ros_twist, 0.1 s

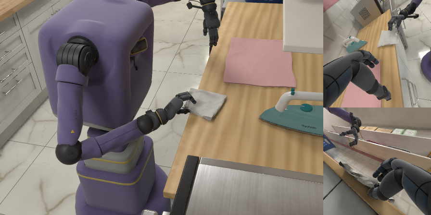R 425 -95 919, 69 57 -44, 34 28 90, 30, tips 17 16 106, 26 61 107, 7 61 107. L 443 242 1047, -5 9 -99, -53 84 11, 75, tips 17 5 106, 26 -86 107, 7 -86 107. Camera 656 -1144 1730, -25 76 -61, 96 27 -6

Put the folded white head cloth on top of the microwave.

right_twist: {linear: {x: -0.018, y: -0.013, z: 0.005}, angular: {x: 0.02, y: -0.01, z: -0.04}}
right_gripper: {position: 0.020}
right_thumb: {thumb_x: 0.013, thumb_y: 0.058, thumb_z: -0.007}
right_index: {index_x: 0.000, index_y: -0.031, index_z: -0.006}
right_middle: {middle_x: 0.000, middle_y: -0.016, middle_z: -0.001}
left_twist: {linear: {x: 0.000, y: 0.000, z: 0.000}, angular: {x: 0.00, y: 0.00, z: 0.00}}
left_gripper: {position: 0.076}
left_thumb: {thumb_x: 0.000, thumb_y: 0.000, thumb_z: 0.000}
left_index: {index_x: 0.000, index_y: 0.000, index_z: 0.000}
left_middle: {middle_x: 0.000, middle_y: 0.000, middle_z: 0.000}
